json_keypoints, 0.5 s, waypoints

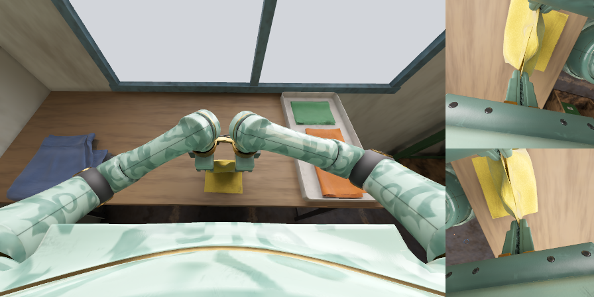R 353 -57 904, 10 1 -99, 99 0 10, 3. L 353 47 906, 10 -2 -99, -99 0 -10, 2. Base. Head 0 60. Camera 116 0 1408, 50 0 -87, 0 -100 0
{"right": {"points": [340.2, -58.5, 1023.3, 341.2, -56.8, 902.8, 363.8, -56.7, 905.1]}, "left": {"points": [341.2, 49.8, 1025.8, 342.2, 47.2, 905.3, 364.4, 47.3, 907.5]}, "base": [0.0, 0.0, 0.000], "head": [0.001, 1.048]}

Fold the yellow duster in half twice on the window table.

{"right": {"points": [364.6, -55.4, 1041.0, 362.5, -53.6, 920.4, 386.9, -53.5, 922.5]}, "left": {"points": [363.3, 51.5, 1045.0, 361.0, 48.8, 924.4, 386.3, 48.9, 926.6]}}
